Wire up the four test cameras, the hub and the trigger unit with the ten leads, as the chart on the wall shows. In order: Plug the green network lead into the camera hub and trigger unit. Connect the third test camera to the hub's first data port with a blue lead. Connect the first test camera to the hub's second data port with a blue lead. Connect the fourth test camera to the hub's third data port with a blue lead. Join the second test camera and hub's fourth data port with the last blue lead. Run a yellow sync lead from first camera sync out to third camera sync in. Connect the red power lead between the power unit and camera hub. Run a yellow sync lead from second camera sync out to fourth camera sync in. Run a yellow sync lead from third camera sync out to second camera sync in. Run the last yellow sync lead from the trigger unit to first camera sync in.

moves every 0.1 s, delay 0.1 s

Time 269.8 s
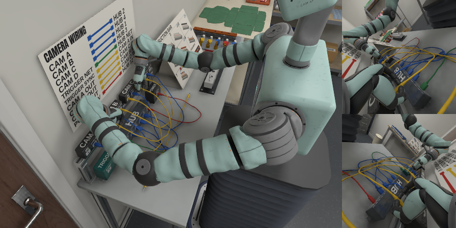C546 R467673457504600499468500405000t516531590i516546591m506538552e541645473 L449674403501600499457500410000t516470590i516454591m505462553e488634333

L500498500500499500500
L499497500500498500500
hold
L499498500
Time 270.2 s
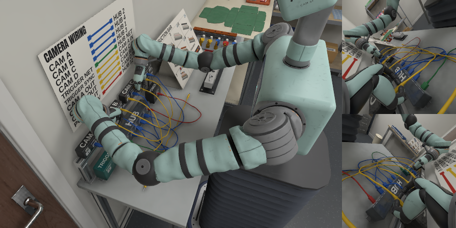C546 R467673457504600499468500405000t516531590i516546591m506538552e541645473 L449674403501600499459500409000t516470590i516454591m505462553e488634333

L499498501
L500497501
L500496501
L500495501
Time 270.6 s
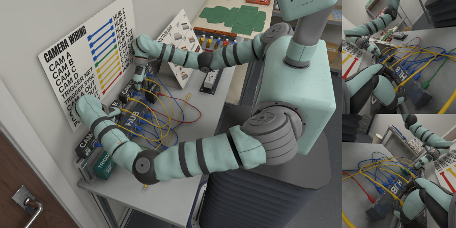C546 R467673457504600499468500405000t516531590i516546591m506538552e541645473 L448673404501600499459500409000t516470590i516454591m505462553e488633334

hold
hold
hold
R500498501500497501500 L500498500500502501500
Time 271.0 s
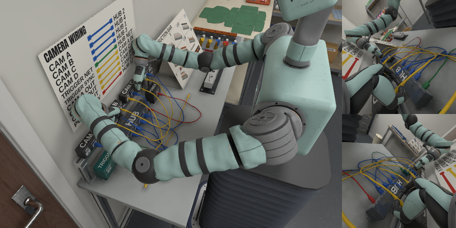C546 R467673457504600499468500405000t516531590i516546591m506538552e541645473 L448673404501600499459500409000t516470590i516454591m505462553e488633334

R499498502500495502500 L498499500500503501500
R497498503501495502500 L497498501501503501500
R496499503501495503500 L495498502501502502500
R495499503501497503500 L494498502
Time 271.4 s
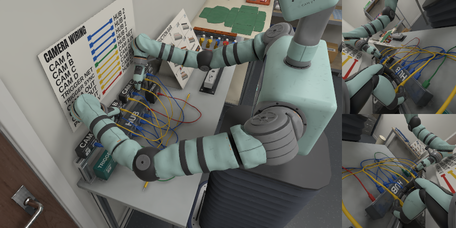C546 R467673458501600500475500403000t516531590i516546591m506538552e539643473 L447673404500600500455500411000t516470590i516454591m505462553e487633336

R493499503501500503500 L493499503500500502500
R492499504501500503500t500516492i504483485 L492500503501500502500
R492500504501500503500 L492499503501500502500
R493499504
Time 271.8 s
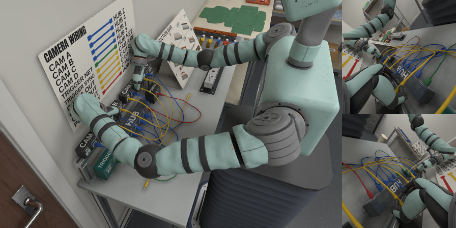C546 R465673458497600502477501403000t518531590i516546591m506538552e539642472 L446673404497600501455500411000t517469590i516454591m505462553e487632338

hold
hold
R498499502500503500500 L497500501499497500500
R499499501500505500500 L499500500499495500500
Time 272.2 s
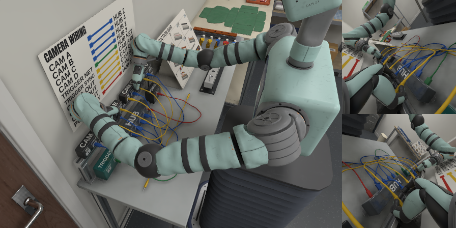C546 R465673458496600502476501403000t517531590i516546591m506538552e538642472 L445673405496600501455500411000t517469590i516454591m505462553e487632338

R501499501500506500500 L502499499500495500500
R503499500499505500500 L503498499500495500500
R503499500500503500500 L503498499500496500500
L503498499
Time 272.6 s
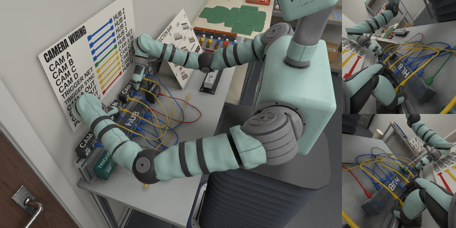C546 R465673458496600502469500405000t516531590i516546591m506538552e541645473 L445673405496600500462499407000t516469590i516454591m505462553e488633334

hold
hold
R502498501t500512495i503486489 L502498499t501487493i503514489
R502498502t500504499i501494497 L502498498t500496498i501505497
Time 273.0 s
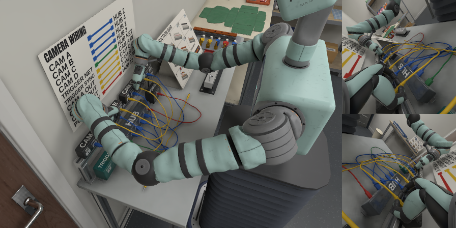C546 R465673458496600502468501405000t516531590i516547591m506538552e542646473 L445673404497600500463499407000t515469590i516454591m505462553e488634333

Rt500499500i500501500 Lt500501500i500499500
R502498501t500499500 L502498499t500502500
R506497499t500498500i500501500 L506497497t501502500i500499500
R512495497499501499500t500500499i500499499 L512495495500500499500t501500500i500501500
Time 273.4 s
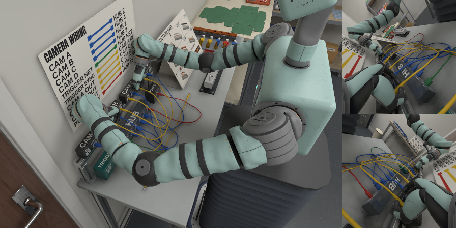C546 R465673458496600502468501405002t516529590i516549592m506538552e542646474 L446672404496600501463499407002t515471590i516452592m505462553e488634333

R518488495499501497500t500498499i500501499 L517487494500499497500t500503500i500498499
R521481494498502496500t500499500 L521480491499498496500t500501500i500496499m500500501
R526480499498507495500i500503500m500499504 L522480484499493496500t499502500i499496500m500501505
R529483505498512496500t499499501i499503501m500498506 L520484477499487496500m500502506
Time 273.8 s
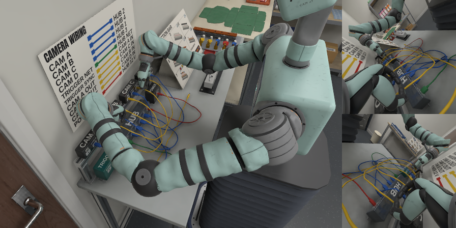C546 R473667456500600501465500406003t516528590i516550591m506538553e545649476 L453667400500600499466499406005t515473590i516449591m505462553e488633326

R528491509498515497500t499499501m500498506e523516514 L517492473499483497500m500501506
R526498513499517499500m500500505e525518511 L514499472500482499500m500500505
R525501515500518499500m500500504e527516511 L512502471500482499500
R525501515500518499500t500499500e527514510 L511501472500482500500
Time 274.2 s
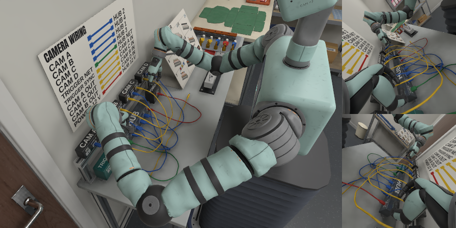C546 R485665461502600499443500418005t515527591i515552592m506536560e556656483 L460665388502600499491499400006t515474590i515448592m505464561e493633308

R525501515500517500500 L511502472500482500500
R524501515500517500500 L511502472500483500500m500500501e521500469
R524502514500517500500 L511502472500483500500
R524502515500517500500 L511502472500482500500
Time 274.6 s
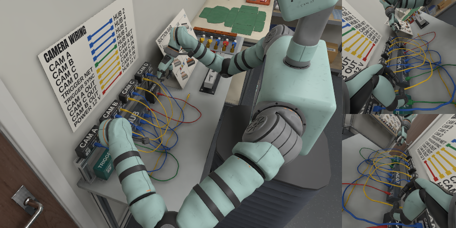C546 R495665467501600499423500436005t515526590i515553592m506536562e569662487 L464666376502600500519500402006t515474590i515447592m505464562e502633293

R524501515500518500500 L511502472499482500500
R524502515500518499500e526509503 L512502472499482500500
R524502515501517499500e525509500 L511503473500482500500
R524502514501517500500 L511505475500483500500
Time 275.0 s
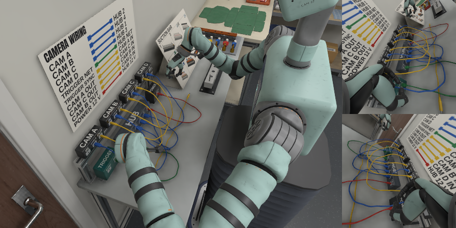C546 R506667474501600499409500460006t515526590i515553592m506536562e581667489 L469668363502600500546499411006t515474590i515447592m505464562e512628280

R522504513500517500500 L509508477499483500500
R520508512500517500500 L508512480499482500500t500501500i500499500
R517511511501518500500 L506516485499482500500
R515514509501518500500t500499500i500501500e519512484 L505519489499482500500i500499500
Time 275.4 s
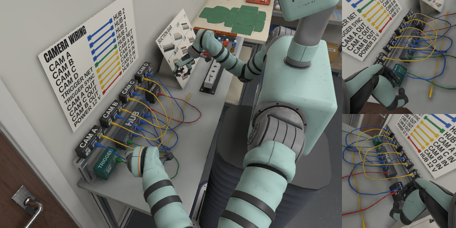C546 R515670479500600499401500485006t515526590i515553592m506536562e593670488 L472672353502600500568499427006t514474590i515447592m505464562e522625272

R512518507500517500500e517513479 L504523493500482501500
R510521506500517500500i500501500e517513477 L503526495500482501500t500501500i500499500
R509523504501517500500t500499500 L503528496499482501500
R508524504501518500500t500499500i500501500 L503527497499483501500t500501500
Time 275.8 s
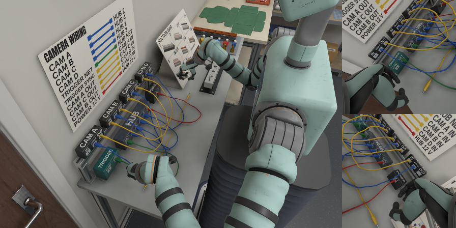C546 R520679483500600499401500512007t515525590i515554592m506536562e602676479 L473684350501600501586500448008t514475590i515446592m505464562e527633272

R508524504501518500500 L503521498499486501500
R508524503501517500500t500499500 L502514499499490501500
R506519503501513500500 L502507500500495500500
R504513502501509500500
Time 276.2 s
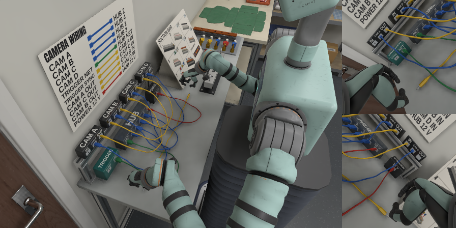C546 R522689484500600500406500535008t515525590i515554592m506536562e608680469 L474692349500600500593500464008t514475590i515446592m505464562e531644275

R503506501500505500500
hold
R501499500
hold
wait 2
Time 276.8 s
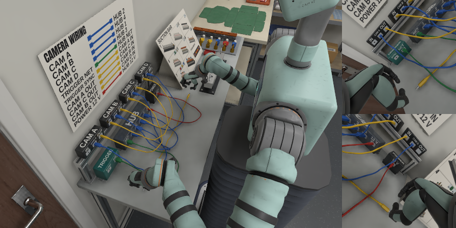C546 R523693485500600500410500543008t515524590i515554592m506536562e610680466 L474693349500600500594500465008t514476590i515446592m505464562e531645275

R501501500 L501503501
R501505500500499500500 L500510501
R501510500500497500500 L500519501
R501515500500496501500 L501525503
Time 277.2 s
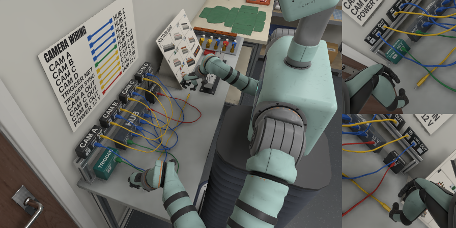C546 R523694484500600500410500543008t515524590i515554592m506536562e611680466 L474695350500600500594500465008t514476590i515446592m505464562e531646276

R501518501500496501500 L503524506
R501518500500496500500 L504518509499501501500
R501516500500497500500 L506509513
R501514500 L507502516500500500500
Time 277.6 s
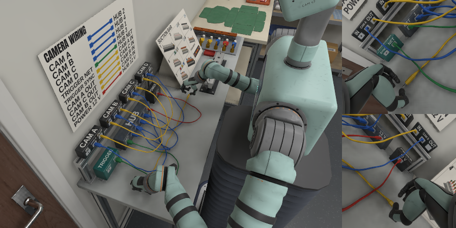C546 R523703484500600500407500537008t515524590i515554592m506536562e615679468 L475706353500600499594500465008t514476590i515446592m505464562e534653280

R501511500 L506499516
R501507500 L505500514
R501505500 L504503509
R501503500 L503504503
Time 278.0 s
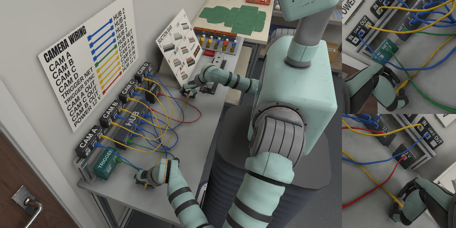C546 R523708484500600500407500536008t515524590i515554592m506536562e616679468 L477707359500600500594500465008t514476590i515446592m505464562e533658285

R501501500 L502502500
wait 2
Rt500502501i500498501 Lt500498500i500502501
Rt500505501i500496501 Lt500495501i500504501
Rt500504500i500496501
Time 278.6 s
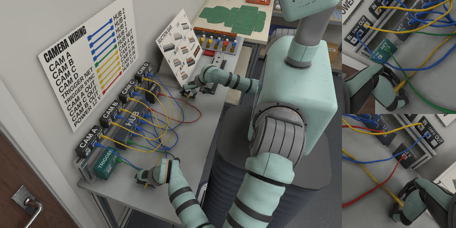C546 R523708485500600500407500536008t515525590i515554591m506536562e617679468 L477708360500600500594500465008t514475590i515446591m505464562e534659286

R500501500t500503500i500496501 Lt500497500i500504501
Ri500496501 Li500504501
Ri500496501 Li500504501
Rt500501499i500497499 Lt501499499i501502499
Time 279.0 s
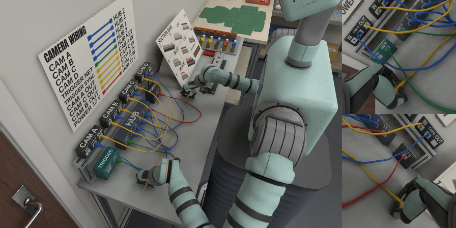C546 R523708485500600500407500536001t515529590i515549591m506536562e617679468 L478708360500600500594500465001t514471590i515451591m505464562e534659286

R501499500t501509495i502491495m500500498 L501499500t502491495i502508495m500500498
R501497500t502516490i503486490m500500497 L501497500t502484490i503514490m500500497
R501492500t502517489i503485489 L500492500t502483489i503515489
R501488500t503518490i503483489m500500497 L500487500t502482490i503517489m500500497
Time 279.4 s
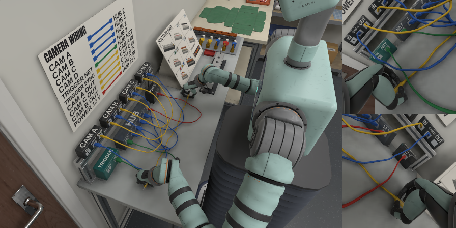C546 R523708485500600500407500536000t515530589i516546590m506536560e617679468 L478708360500600500594500465000t515469589i516453590m505464561e534659286

R501482499 L501481500t503483491m500500497
R501476499m500500497 L501477500
R501479500i504483488 L501479500m500500497
R500485500 L501484500
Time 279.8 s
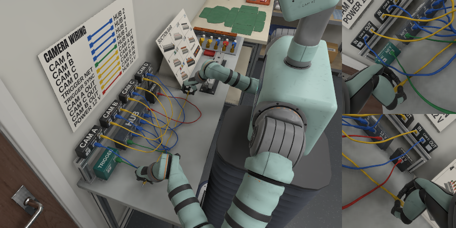C546 R523701484500600500407500536000t515531589i516546591m506536557e615679468 L478701360500600500594500465000t514469589i516453591m505464557e532657285

R500491500m500500498 L501491500t503482489i504518487m500500497
hold
hold
Ri504483487m500501498 Lm500499499
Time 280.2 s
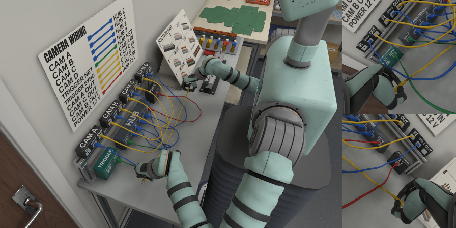C546 R523697484500600500407500536000t515531589i516546591m506536555e613679469 L478697360500600500594500465000t514469589i516453591m505464554e531656284

hold
hold
R507498498499499497500 L506498498499500497500
R513497495498498493500 L513498496497501494500
R520497493497498489500 L521497493495502489500
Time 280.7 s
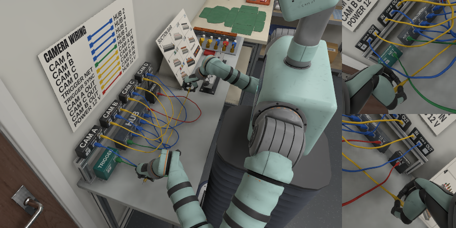C546 R525697483503600499406503535000t515531589i516546591m506537553e613679469 L479697359503600498593496465000t514469589i516453591m505463553e531656284

R527497490495498485500 L527496491494502485500
R531496488494497482500 L530496490493502483500
R531496488494497481500 L531496490493502483500
R530497488494497482500e493502496 L531496490493503483500
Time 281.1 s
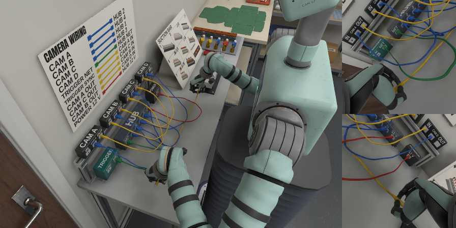C546 R537696479526596492409527531000t515531589i516546591m506537553e612680467 L492696355524596489589473463000t514469589i516453591m505463553e529652282

R530497488494497482500e501495516 L531497490493503482500
R529497489495497482500e509482546 L531497491493502482500
R529496490495496482500e511467568 L531495491492503483500
R527489490495494483500e503453578 L527487493492505484500
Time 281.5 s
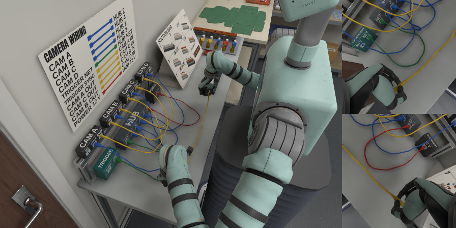C546 R551694473550586488418551523000t515531589i516546591m506537553e614677474 L506695350547585478578448464000t514469589i516453591m505463553e525647280

R521479491495492485500e489444574 L521478495494508486500
R507466493496489491500e474441563 L508465500497512492500
R493457492498486498500e462445547 L495457505500515498500
R481461485498485503500 L487462509503516502500
